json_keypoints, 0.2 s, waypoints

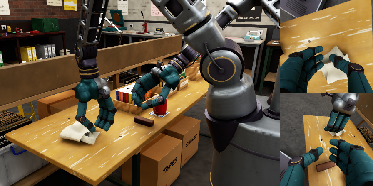R 418 376 146, -21 74 -64, 84 47 26, 25, tips 0 -28 232, 37 25 235, 0 25 234, -37 25 235. L 357 602 70, -2 -8 -100, -51 86 -6, 22, tips 0 26 232, 37 -24 234, 0 -24 234, -37 -23 234. Camera -665 612 580, 92 -19 -33, -20 -98 1
{"right": {"points": [442.5, 287.1, 223.1, 399.0, 365.1, 139.9, 436.6, 385.9, 151.7], "thumb": [0.0, -27.7, 231.7], "index": [36.8, 24.8, 235.0], "middle": [0.0, 25.2, 234.5], "ring": [-36.8, 24.6, 234.6]}, "left": {"points": [359.4, 611.7, 189.4, 346.1, 620.1, 68.6, 367.2, 584.4, 71.0], "thumb": [0.0, 26.2, 231.7], "index": [36.8, -24.4, 234.2], "middle": [0.0, -23.7, 234.4], "ring": [-36.8, -22.9, 234.5]}}

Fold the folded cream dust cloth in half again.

{"right": {"points": [443.5, 287.3, 223.3, 399.4, 364.8, 140.0, 437.0, 385.7, 151.4], "thumb": [0.0, -27.6, 232.1], "index": [36.9, 26.0, 234.9], "middle": [0.0, 25.7, 234.4], "ring": [-36.9, 24.3, 234.7]}, "left": {"points": [357.3, 610.7, 170.2, 345.0, 616.0, 49.7, 363.2, 585.5, 51.7], "thumb": [0.0, 20.2, 229.7], "index": [36.9, -21.4, 233.2], "middle": [0.0, -20.7, 233.4], "ring": [-36.9, -19.9, 233.5]}}
